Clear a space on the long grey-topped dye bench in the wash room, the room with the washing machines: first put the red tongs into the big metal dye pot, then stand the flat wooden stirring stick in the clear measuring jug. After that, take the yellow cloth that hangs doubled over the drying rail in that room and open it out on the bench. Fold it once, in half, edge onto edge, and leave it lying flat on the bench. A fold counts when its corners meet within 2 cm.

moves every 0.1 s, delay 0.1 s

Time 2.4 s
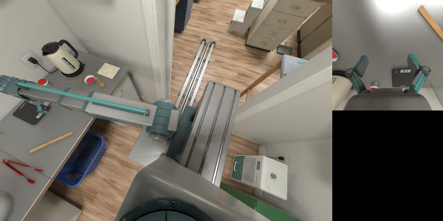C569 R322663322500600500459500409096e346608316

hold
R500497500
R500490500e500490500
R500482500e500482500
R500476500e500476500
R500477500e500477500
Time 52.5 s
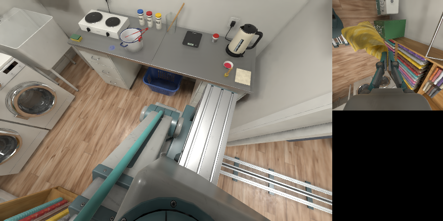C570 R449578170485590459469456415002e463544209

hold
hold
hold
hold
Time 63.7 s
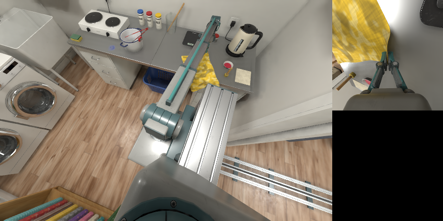C570 R591701481495594466513535593002e584645476

R453500523504478500500
R445500512504478500500
R442500505504478500500
R441500504503479500500
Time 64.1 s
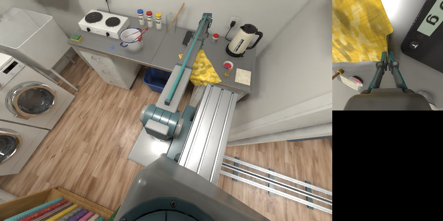C569 R583698494503595469490531595002e575642488

R440500505503481501500
R441500508503483501500
R441501511503485501500
R441501514502486501500
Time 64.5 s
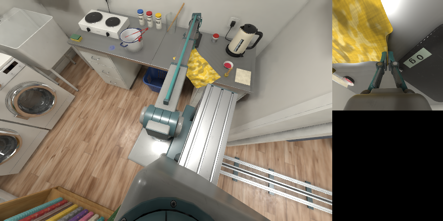C570 R559701491508596473472528592002e550644482

R442502517502488501500
R442502519502489501500
R443502520502490502500
R443502520502490502500
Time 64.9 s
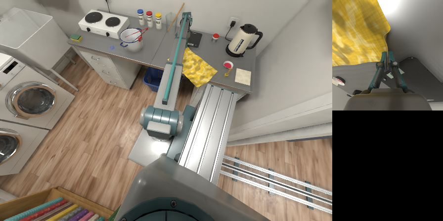C570 R542701496511597477460526588002e533644485

R443502521502491502500
R443502521502491501500
R443502521502491501500
R443502520501490501500
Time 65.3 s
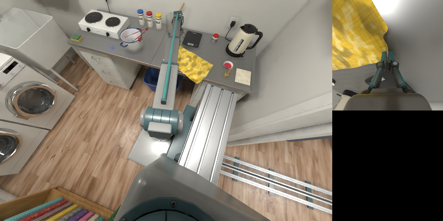C570 R522702503512597480450523583002e513644490

R443502520501490501500
R445502520502491501500
R451502518502492501500
R461501514502494501500
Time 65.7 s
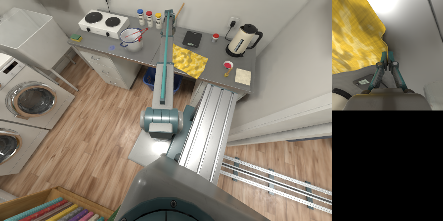C570 R505703510513598483442522578002e497645495

R474501509501496501500
hold
R494500502
hold
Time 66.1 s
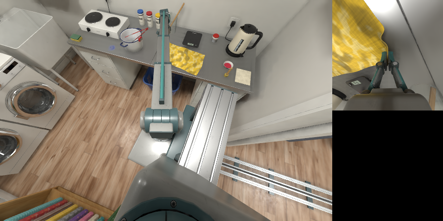C570 R499703512513598484439521577002e491645496

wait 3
R500500500500500500515
R500500500500500500512
hold
hold
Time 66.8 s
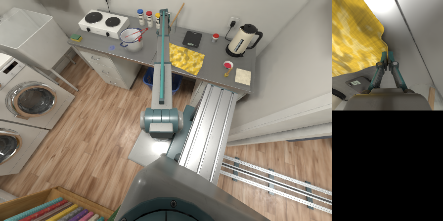C570 R498703512513598484439520577003e491645496

hold
hold
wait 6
R500500500500500500486
hold
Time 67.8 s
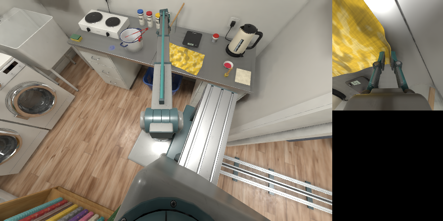C570 R498703512513598484439520576014e491645496

hold
hold
hold
hold
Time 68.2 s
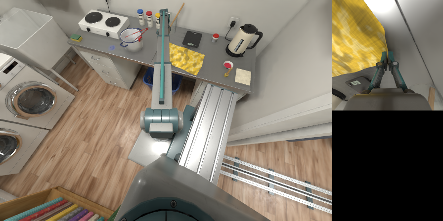C570 R498703512513598484439520576002e491645496

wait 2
R503490496500499499500
R505480492
R509467486500498500500
R511459482500498500500
R515455478501496501500
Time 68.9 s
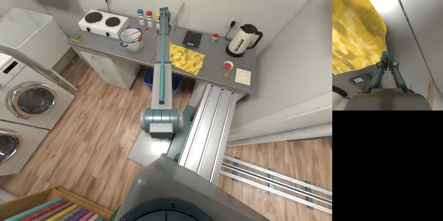C569 R505696514513598484438521575002e497638498

R519453476502494503500
R525455473504491505500
R530457472506488507500
R534461471508486509500
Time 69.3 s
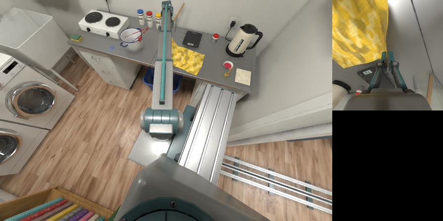C570 R506683502511599488432517572002e500625482

R537464471509485510500
R541470471509483511500
R544475472509482513500
R546483474509481514500
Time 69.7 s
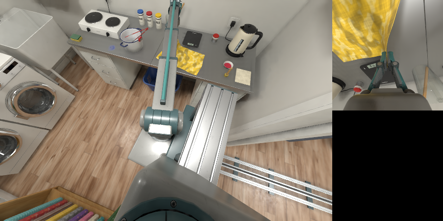C569 R516673494503600497422505563002e511617471

R548491476508481515500
R549496478508481515500
R550500479508482515500
R551504480507482516500
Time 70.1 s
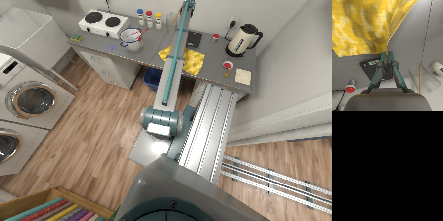C569 R530669486488599505412487545002e532613459

R553509481506482516500
R553516484505483516500
R553522486504484515500
R552526487504485514500
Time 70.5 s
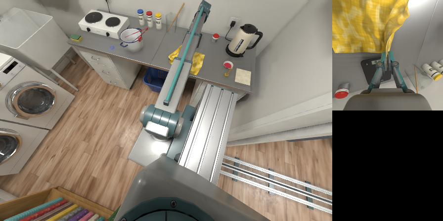C569 R546671480470595508409469526002e554617453

R551529489503486513500
R548531490502488513500
R545532491502489512500
R540534492501490510500
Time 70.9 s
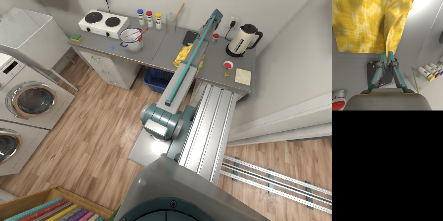C569 R562679477455589505411455511002e576628451

R535534494501492509500
R529531495500494507500
R523526497500495506500
R515518497
